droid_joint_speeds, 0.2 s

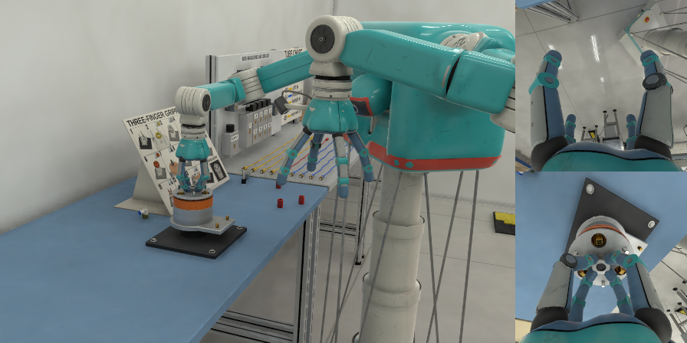R joints 60 32 -60 83 66 -92 -69, 492 -151 138, 0 -2 -100, -59 81 -2, 18, tips 0 -15 122, 15 0 123, 0 16 122, -16 0 123. L joints 38 81 -24 128 -86 101 -37, 338 365 304, 0 0 -100, 0 -100 0, 126, tips 0 73 123, 73 0 123, 0 -73 123, -73 0 123. Torso joints 552. Base. Camera 637 1144 536, -22 -94 -26, -97 22 3

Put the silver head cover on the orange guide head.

[-0.03, -0.01, -0.02, -0.04, -0.03, 0.05, -0.03, 0.99, 0.000, 0.000, 0.000, 0.004, 0.005, 0.004, 0.000, 0.000, 0.000, 0.000, 0.000, 0.000, 0.00, 0.00, 0.00, 0.00, 0.00, 0.00, 0.00, 0.00, 0.000, 0.000, 0.000, 0.000, 0.000, 0.000, 0.000, 0.000, 0.000, 0.000, 0.000, 0.000, 0.000, 0.000, 0.000, 0.00]
